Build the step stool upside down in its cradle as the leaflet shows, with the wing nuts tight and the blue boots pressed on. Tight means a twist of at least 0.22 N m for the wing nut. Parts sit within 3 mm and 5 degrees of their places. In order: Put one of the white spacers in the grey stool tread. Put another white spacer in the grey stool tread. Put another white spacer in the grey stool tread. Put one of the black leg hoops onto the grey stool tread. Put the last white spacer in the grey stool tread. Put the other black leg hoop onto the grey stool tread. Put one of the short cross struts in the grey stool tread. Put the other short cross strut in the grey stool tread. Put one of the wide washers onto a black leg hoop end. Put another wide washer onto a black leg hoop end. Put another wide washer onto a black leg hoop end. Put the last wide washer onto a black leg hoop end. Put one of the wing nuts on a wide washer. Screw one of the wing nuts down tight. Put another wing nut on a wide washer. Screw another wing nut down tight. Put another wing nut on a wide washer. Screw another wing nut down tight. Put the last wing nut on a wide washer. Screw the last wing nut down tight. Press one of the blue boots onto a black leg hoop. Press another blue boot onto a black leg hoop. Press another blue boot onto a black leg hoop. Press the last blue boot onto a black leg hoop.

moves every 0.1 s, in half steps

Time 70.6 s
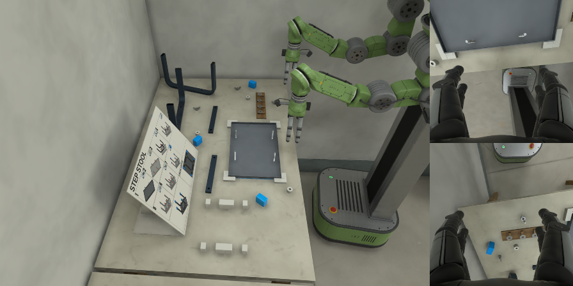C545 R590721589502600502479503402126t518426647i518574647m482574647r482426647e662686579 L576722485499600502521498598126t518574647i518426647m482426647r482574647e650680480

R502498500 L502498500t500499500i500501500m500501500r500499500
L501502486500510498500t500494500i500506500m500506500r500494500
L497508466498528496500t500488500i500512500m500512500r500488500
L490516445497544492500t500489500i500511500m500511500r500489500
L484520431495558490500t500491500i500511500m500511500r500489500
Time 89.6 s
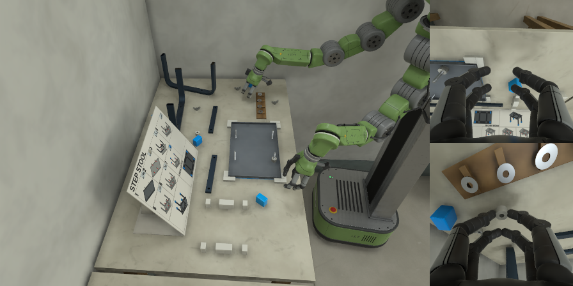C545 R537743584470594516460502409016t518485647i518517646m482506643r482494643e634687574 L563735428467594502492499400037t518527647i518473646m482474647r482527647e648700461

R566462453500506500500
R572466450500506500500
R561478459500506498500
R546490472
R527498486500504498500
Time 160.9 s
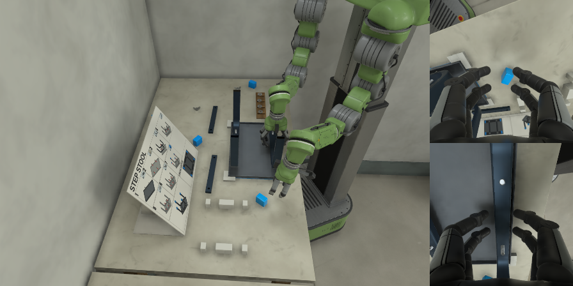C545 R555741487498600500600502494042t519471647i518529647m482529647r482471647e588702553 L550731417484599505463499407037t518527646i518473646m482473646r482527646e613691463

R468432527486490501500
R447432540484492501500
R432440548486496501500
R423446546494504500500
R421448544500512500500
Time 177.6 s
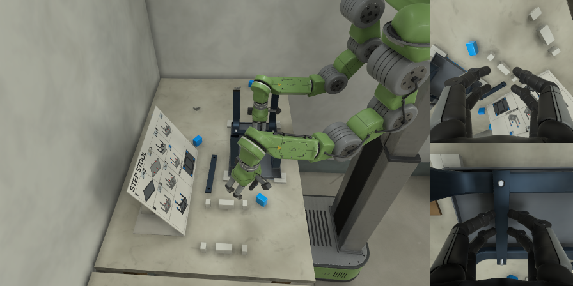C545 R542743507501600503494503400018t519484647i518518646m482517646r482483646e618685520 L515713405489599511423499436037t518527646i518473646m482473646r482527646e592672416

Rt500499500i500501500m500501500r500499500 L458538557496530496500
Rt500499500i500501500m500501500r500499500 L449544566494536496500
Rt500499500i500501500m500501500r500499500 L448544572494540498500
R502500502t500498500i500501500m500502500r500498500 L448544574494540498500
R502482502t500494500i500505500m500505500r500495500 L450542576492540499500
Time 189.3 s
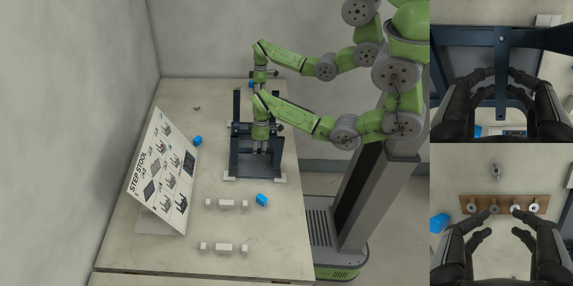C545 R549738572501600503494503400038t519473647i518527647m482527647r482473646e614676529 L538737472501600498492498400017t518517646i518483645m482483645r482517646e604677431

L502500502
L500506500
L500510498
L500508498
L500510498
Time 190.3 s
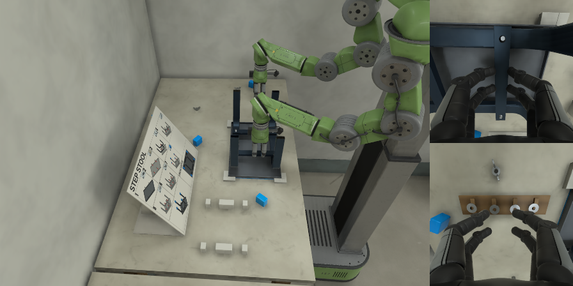C545 R549738572501600503494503400038t519473647i518527647m482527647r482473646e614676529 L538742472501600497492498400017t518517646i518483645m482483645r482517646e604678431

L500508498
L500506500
hold
hold
Lt500482492i500524489m500524489r500475488
L500500498t500492497i500510496m500511496r500489496
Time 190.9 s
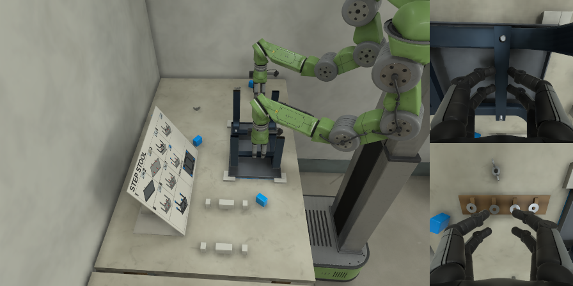C545 R549738572501600503494503400038t519473647i518527647m482527647r482473646e614676529 L538743472501600497492498400018t518517646i518483645m482483645r482517646e604679431

Lt500501500i500500501m500500501r500500501
Lt500501500i500499500m500499500r500501500
Lt500502500i500499500m500499500r500501500
L500496498i500499499m500499499r500502499
L500478498t500504500i500496500m500496500r500504500
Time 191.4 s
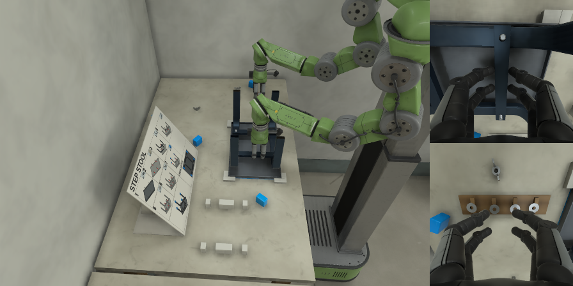C545 R549738572501600503494503400038t519473647i518527647m482527647r482473646e614676529 L538743472501600497492498400023t518520646i518480646m482481646r482520646e604679431

L500454496500500498500t500506500i500493500m500493500r500507500
L495432484500500494500t500506500
L487416469499502490500
L478414450499508486500
L475424434497514484500
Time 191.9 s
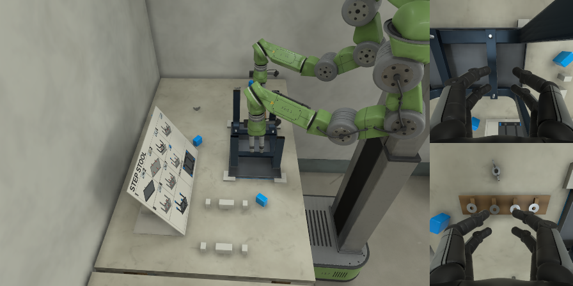C545 R549738572501600503494503400038t519473647i518527647m482527647r482473646e614676529 L534723465508600497488498401037t518526646i518474646m482474646r482527646e600672432

L471446416497522486500
L470468404497530490500e475466486
L472490398498536494500e483484483
L470506396498540498500e484504481
L466524396500538504500
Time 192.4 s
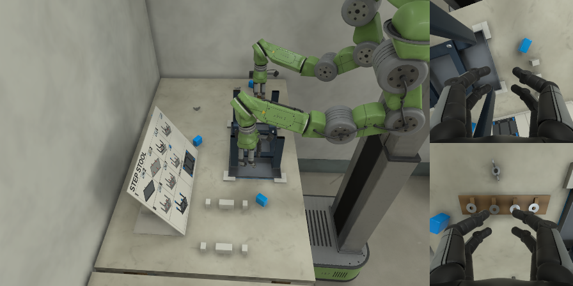C545 R549738572501600503494503400038t519473647i518527647m482527647r482473646e614676529 L526719439513599493459499409037t518526646i518473646m482474646r482527646e594666428

L462534397503536510500
L462540399507534513500
L466540400509532517500
L476536404514530521500
L488534405516528525500
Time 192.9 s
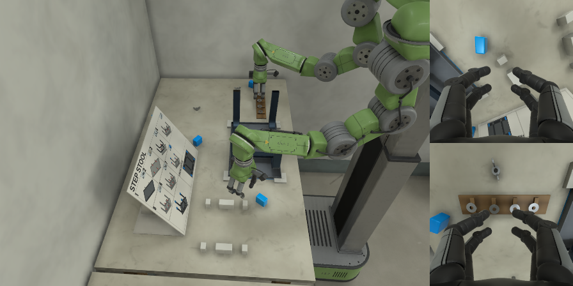C545 R549738572501600503494503400038t519473647i518527647m482527647r482473646e614676529 L518729413498600501434500425037t518526646i518473646m482474646r482527646e593676421

L500528420516524523500
L505522441514516519500
L505512465507510511500
L505506484502504506500
hold
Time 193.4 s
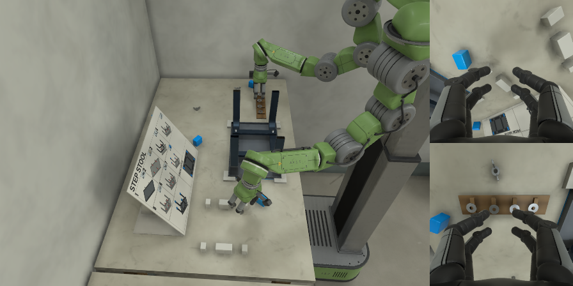C545 R549738572501600503494503400038t519473647i518527647m482527647r482473646e614676529 L518733402488599511427498432037t518526646i518473646m482474646r482527646e597681417

L502502500500500500500
L502500502
hold
hold
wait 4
Rt500498501i500503501m500502501r500497501
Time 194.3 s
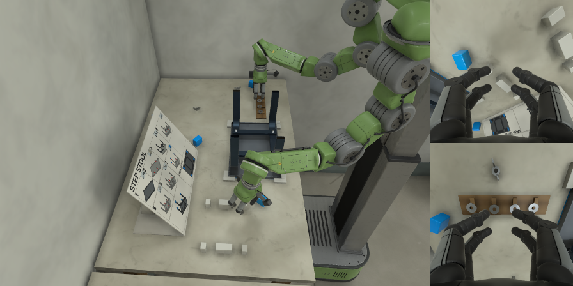C545 R549738572501600503494503400038t519473647i518527647m482527647r482473646e614676529 L518733403488599511427498432037t518526646i518473646m482474646r482527646e597681417

Rt500487503i500514503m500514503r500486503
Rt500472503i500530503m500530503r500470503
Rt500465500i500537500m500537500r500461500
Rt500471498i500533497m500533497r500467497
Rt500483497i500520496
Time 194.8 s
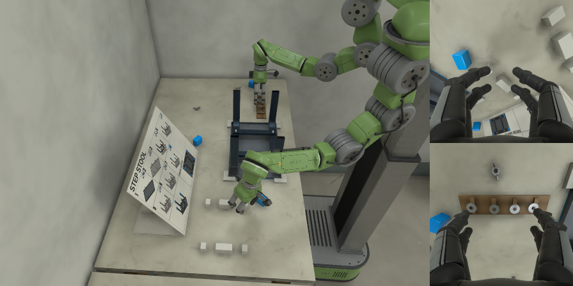C545 R549738572501600503494503400120t519433649i518569648m482569648r482431648e614676529 L518733403488599511427498432037t518526646i518473646m482474646r482527646e597681417

Rt500489497
Rm500503499
Rt500497499
Rt499500500
R500502498500510500500t500509500i500495500m500495500r500505500
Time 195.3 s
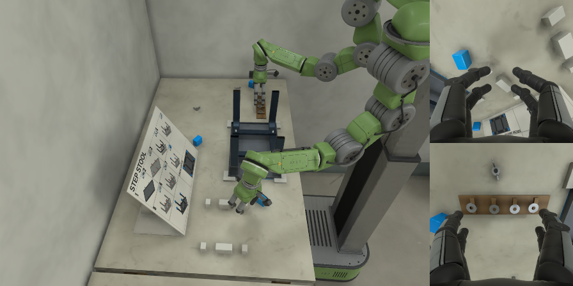C545 R549738572501600503493503400126t518426647i518574647m482573647r482427647e614676529 L518733403488599511427498432037t518526646i518473646m482474646r482527646e597681417

R498506494500528502500t500513500i500489500m500489500r500511500
R493510491500546502500t500511500i500488500m500489500r500511500
R493516487500562504500t500508499i500489499m500490499r500510499
R491516485502570504500t500506499i500489499m500490499r500510499
R493518485502572506500t500505500i500489500m500490500r500510500
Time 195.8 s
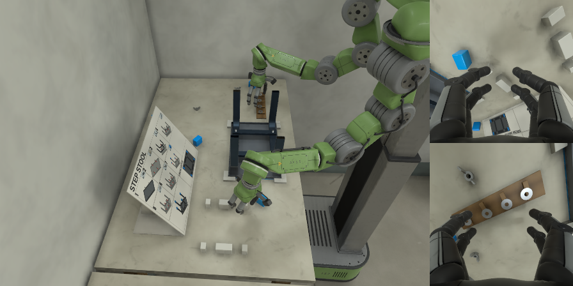C545 R547741569501600503452503413099t518442646i518557646m482557647r482443647e615680528 L518733403488599511427498432037t518526646i518473646m482474646r482527646e597681417

R495516482504570506500t500506500i500487500m500488500r500512500
R500514480507570507500t500507501i500487496m500488498r500512498
R506508477509572507500t500508500i500488491m500489493r500512493
R514504473511572507500t500508500i500487485m500488487r500512487
R518498471515570507500t500508497i500489488m500488486r500512486
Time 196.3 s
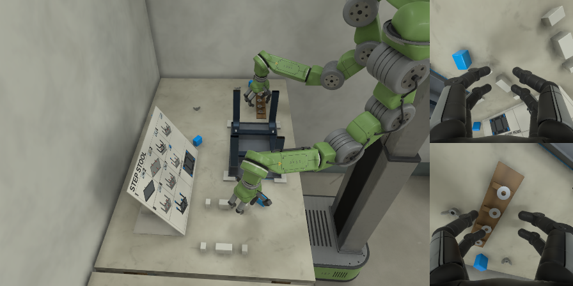C545 R549744562499599512406503466063t518454646i518533635m482536637r482465637e620684524 L518733403488599511427498432037t518526646i518473646m482474646r482527646e597681417

R522498468516566505500t500509493i500489493m500489491r500511491
R518496471516558503500t500509490i500492498m500490496r500510496e519500490
R514498479512544501500t500512487i500495500m500497499r500503499e512496495
R511498487508530501500t500511491i500497500m500496500r500504500
R508500495504516500500t500508495
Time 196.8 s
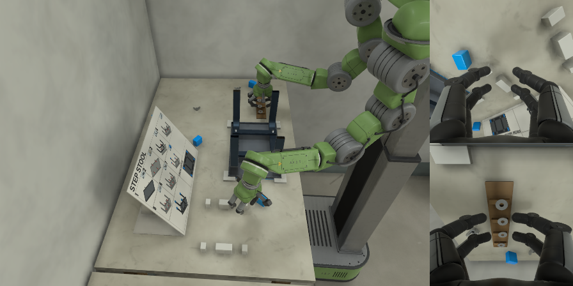C545 R553744556504597523400502508037t518471631i518524631m482525631r482475631e625684522 L518733403488599511427498432037t518526646i518473646m482474646r482527646e597680417

R504500498t500506499 L502498502
R502498500500502500500t500495503i500497499m500497499r500503499
Rt500503500i500500499m500499500r500501500
Ri500501500
Rt500505498r500499500
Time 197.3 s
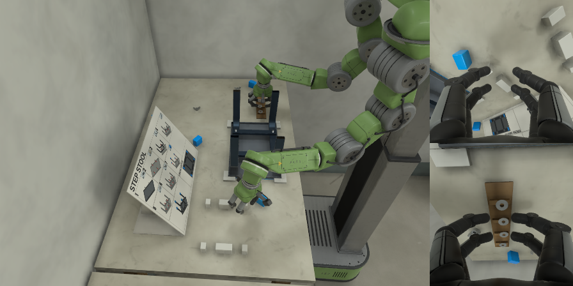C545 R553744556505597523400503509031t518476631i518523630m482523631r482477631e625684522 L518733403488599511427498432037t518526646i518473646m482474646r482527646e597680417

hold
R502500502
hold
R502500502
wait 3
R502504500
R502508500
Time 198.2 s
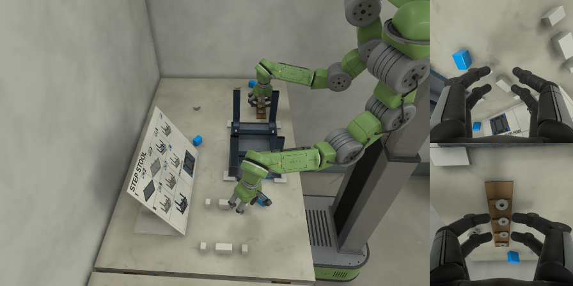C545 R553744556505597523400503509031t518476631i518524630m482523631r482477631e625684522 L518733403488599511427498432037t518526646i518473646m482474646r482527646e597680417

R500510500
R500508500
R500510500
R500510500
R500510500
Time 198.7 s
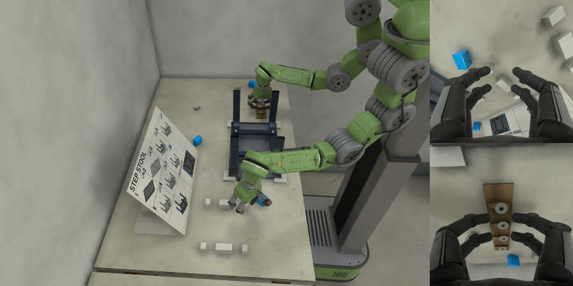C545 R552747556505597523400503509031t518476631i518524630m482523631r482477631e624685522 L518733403488599511427498432037t518526646i518473646m482474646r482527646e597680417

R502508500
R502510500
R502510500
R502508500
R500506500
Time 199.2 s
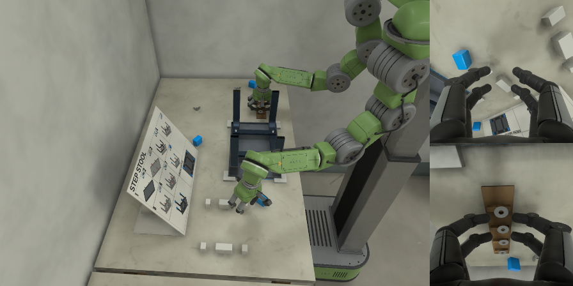C545 R552750556505597523400503509031t518476631i518524630m482523631r482477631e624685522 L518733403488599511427498432037t518526646i518473646m482474646r482527646e597680417

R500506500
R502506500
R502504500
R502504500
hold
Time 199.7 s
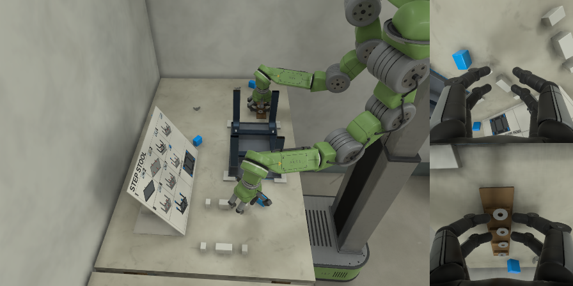C545 R552751556505597523400503509031t518477631i518524630m482523631r482477631e624686522 L518733403488599511427498432037t518526646i518473646m482474646r482527646e597680417

hold
hold
R502498500
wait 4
R502502500t500504500i500495500m500495500r500505500
hold
R502502502t500504500i500495500m500495500r500505500
R502500502i500495500m500495500r500505500
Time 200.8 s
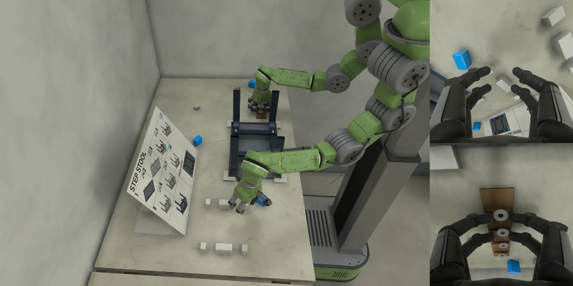C545 R552751556505597523400503509024t518480630i518520631m482519631r482480631e624686522 L518733403488599511427498432037t518526646i518473646m482474646r482527646e597680417

Rt500502500i500501500m500495500r500505500
Rt500502501m500495500r500505500
Rt500503500i500501499m500495500r500505500
Rt500503501m500495500r500505500
R502500500t500504500m500495500r500505500
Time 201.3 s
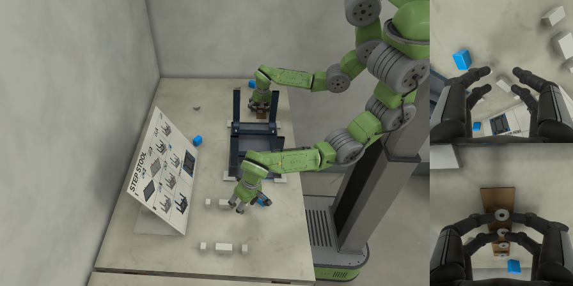C545 R552751556505597523400503509021t518484630i518521631m482512631r482488631e624686522 L518733403488599511427498432037t518526646i518473646m482474646r482527646e597680417

Rm500495500r500505500
Rt500503500m500495500r500505500
Rt500503501m500495500r500505500
Rt500500499i500497499m500498498r500502498
Rt500501498i500493497m500495496r500504496
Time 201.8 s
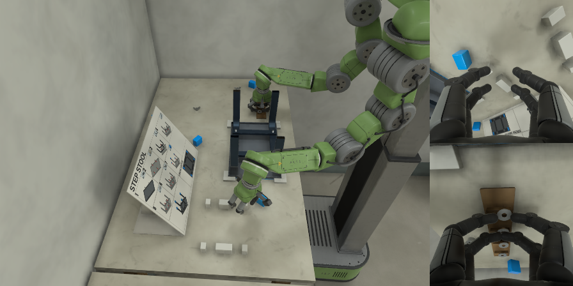C545 R552751556505597523400503509018t518488630i518522631m482506631r482493631e624686522 L518733403488599511427498432037t518526646i518473646m482474646r482527646e597680417

Rt500503497i500490496m500493494r500507495
Rt500503498i500492497m500494496r500505497
R502496500t500501500i500497499m500498499r500502499
R498476502
R490452505498504500500
